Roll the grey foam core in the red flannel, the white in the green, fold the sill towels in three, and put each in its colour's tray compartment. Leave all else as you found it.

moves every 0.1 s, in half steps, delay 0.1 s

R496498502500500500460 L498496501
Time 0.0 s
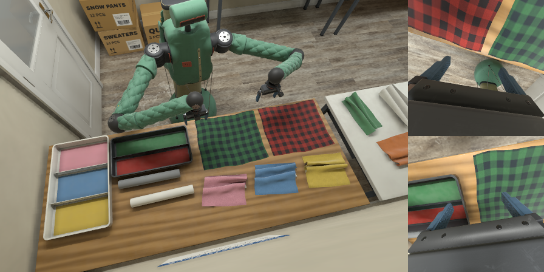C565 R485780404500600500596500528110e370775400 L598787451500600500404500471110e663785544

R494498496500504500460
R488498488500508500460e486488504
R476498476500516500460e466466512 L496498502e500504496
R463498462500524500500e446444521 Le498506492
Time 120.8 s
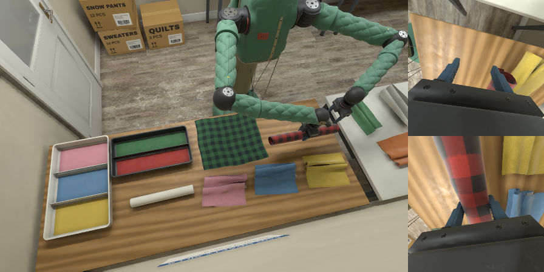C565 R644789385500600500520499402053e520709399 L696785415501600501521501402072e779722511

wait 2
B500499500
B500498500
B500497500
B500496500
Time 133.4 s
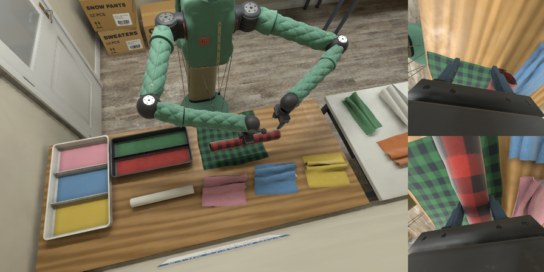C565 R556789374500600500521500402053e431710388 L607785405501600501522501402072e689722501

B499497500
B500495500
B500494500
B499493500
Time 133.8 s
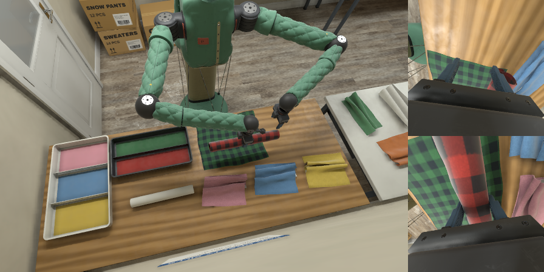C565 R554789374500600500521500402053e429710388 L606785405501600501522500402072e687722500

B499492500
B499491500
B499490500
B499490500
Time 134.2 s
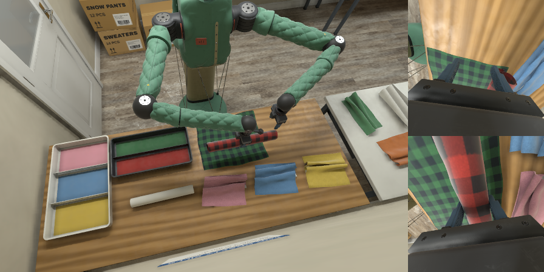C565 R551789374500600500521500402053e426710387 L603785404501600501522501402072e684722500

B500489500
B500489500
B499489500
B499489500
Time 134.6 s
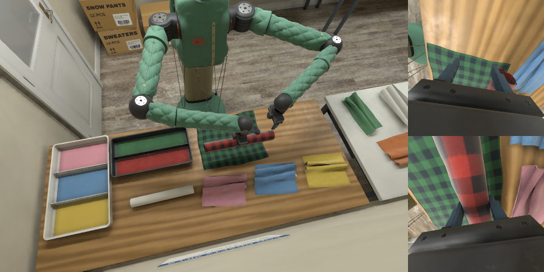C565 R546789373500600500521500402053e422710387 L598785404501600501522501402072e680722500

B499489500
B499489501
B499489500
B499490500
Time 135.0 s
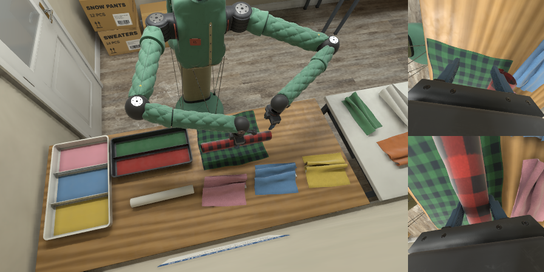C565 R542789373500600500521500402053e418710386 L594785403501600501522501402072e676722499

B499491500
B499491500
B500493500
B500494500
